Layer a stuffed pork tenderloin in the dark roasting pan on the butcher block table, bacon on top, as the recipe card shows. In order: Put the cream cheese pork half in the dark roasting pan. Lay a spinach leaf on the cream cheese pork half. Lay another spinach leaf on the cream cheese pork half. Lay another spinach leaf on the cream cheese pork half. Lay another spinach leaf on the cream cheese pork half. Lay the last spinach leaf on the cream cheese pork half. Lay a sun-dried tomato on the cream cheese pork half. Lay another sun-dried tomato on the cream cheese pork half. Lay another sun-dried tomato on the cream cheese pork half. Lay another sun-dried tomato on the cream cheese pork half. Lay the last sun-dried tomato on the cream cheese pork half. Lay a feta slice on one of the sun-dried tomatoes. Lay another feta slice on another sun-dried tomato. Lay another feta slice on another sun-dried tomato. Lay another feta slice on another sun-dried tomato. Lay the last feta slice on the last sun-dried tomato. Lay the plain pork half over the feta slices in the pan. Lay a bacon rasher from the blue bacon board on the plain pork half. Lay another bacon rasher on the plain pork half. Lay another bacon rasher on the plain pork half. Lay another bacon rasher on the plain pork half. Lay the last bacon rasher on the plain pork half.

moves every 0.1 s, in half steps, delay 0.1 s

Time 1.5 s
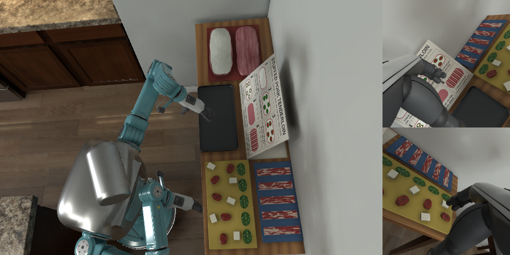C567 R461828298500600500597500475096t515488623i521606624m504606625e437792232 L474797383500600500403500526096t515512623i521394624m504394625e431798439

R500502500e491482496 Le481482512
Re491480496 Le479480511
Re491482496 Le481482510
Re491482496 Le481480510
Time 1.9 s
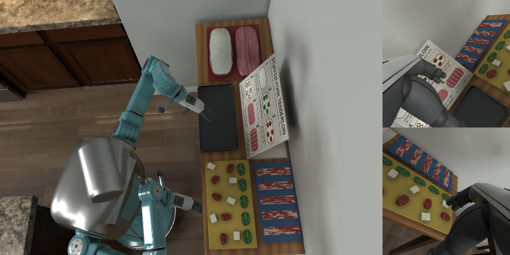C567 R461828298500600500597500475096t515488623i521606624m504606625e436789232 L474797383500600500403500525096t515512623i521394624m504394625e428795441

Re490480498 Le479476511
Re490478498 Le476474512
Re490476498 Le477474510
Re490478498 L500502500e479476509
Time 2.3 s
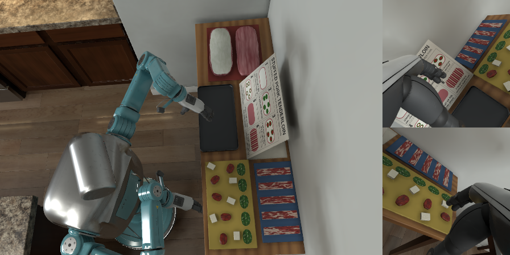C567 R461828298500600500597500475096t515488623i521606624m504606625e433783231 L474797383500600500403500525096t515512623i521394624m504394625e422788444

Re490480498 Le480476507
Re490480498 Le480474507
Re491480501 Le480472507
Re491478501 Le480472507
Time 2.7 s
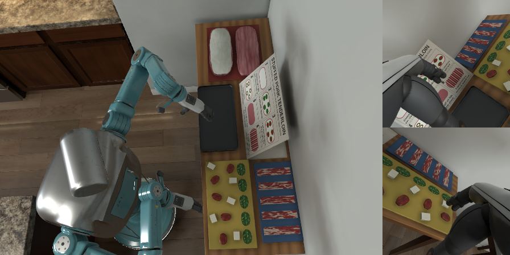C567 R461828298500600500597500475096t515488623i521606624m504606625e431779231 L474797383500600500403500525096t515512623i521394624m504394625e418783445

R500500500e491478501 Le480472507
Re491478501 Le483470506
Re491478501 Le483470506
Re491478501 Le483470506
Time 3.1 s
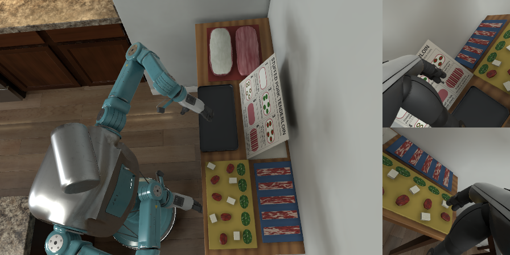C567 R461828298500600500597500475096t515488623i521606624m504606625e429774232 L474797383500600500403500525096t515512623i521394624m504394625e414777447

Re493480502 Le483468504
Re492480503 Le485468505
Re492478503 L500498500e485468505
R500498500e492478503 Le486468503
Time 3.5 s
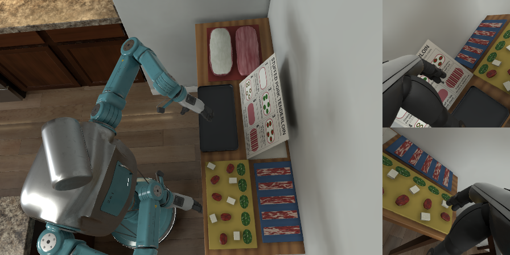C567 R461828298500600500597500475096t515488623i521606624m504606625e427770232 L474797383500600500403500525096t515512623i521394624m504394625e411770448

R500498500e492480503 Le488466504
Re492480503 Le488466504
Re494482504 Le490470503
Re495484502 Le493474502
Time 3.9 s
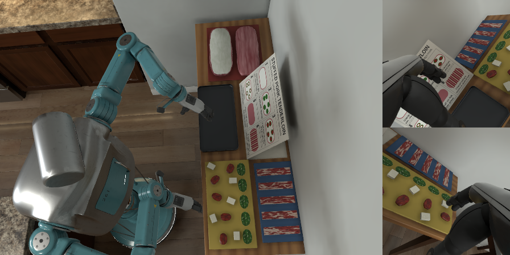C567 R461828298500600500597500475096t515488623i521606624m504606625e426765233 L474797383500600500403500526096t515512623i521394624m504394625e409763448

Re497488503 Le493478502
R500498500e497488503 L500498500e495480502
Re497490501 Le496484500
Re497492501 Le497486501
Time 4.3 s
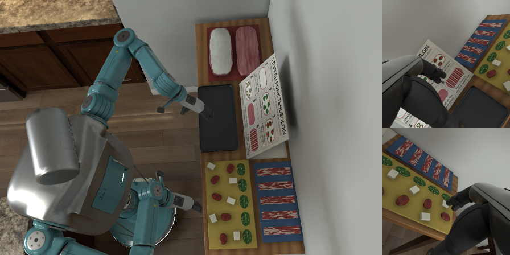C567 R461828298500600500597500475096t515488623i521606624m504606625e425763234 L474797383500600500403500526096t515512623i521394624m504394625e408758448

R500498500e497494501 Le497488501
Re497494501 L500498500
hold
hold
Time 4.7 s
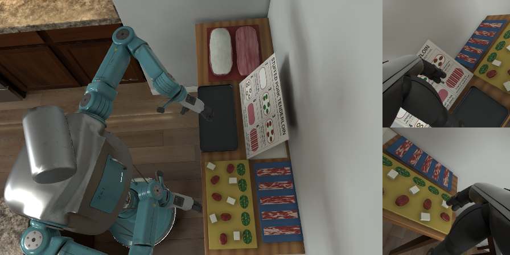C567 R461828298500600500597500475096t515488623i521606624m504606625e425762234 L474797383500600500403500525096t515512623i521394624m504394625e407756449

hold
hold
hold
B503505504
B507514510
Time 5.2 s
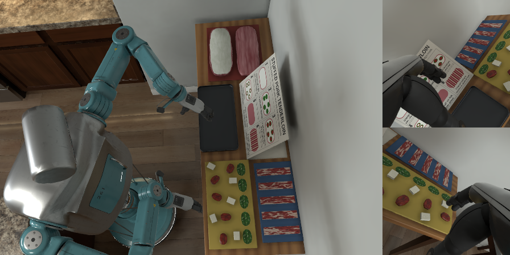C567 R461828298500600500597500475096t515488623i521606624m504606625e425762234 L474797383500600500403500525096t515512623i521394624m504394625e407756449

B512524516
B516533521
B520541526
B523548531
